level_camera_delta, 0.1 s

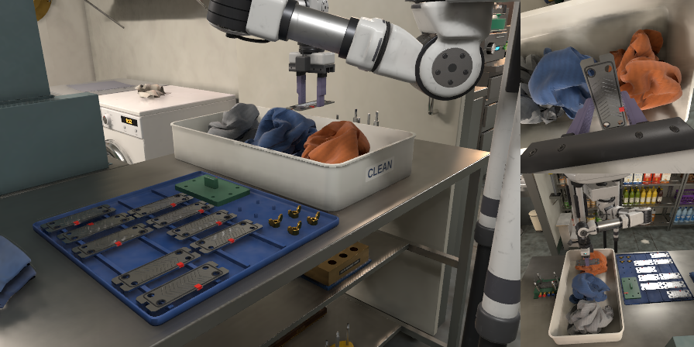R 124 207 1145, 0 100 -1, 72 0 -69, 49. Base. Camera 403, -1 33 94, 100 3 0

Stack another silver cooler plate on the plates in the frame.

R536502554501500500489 B500500500
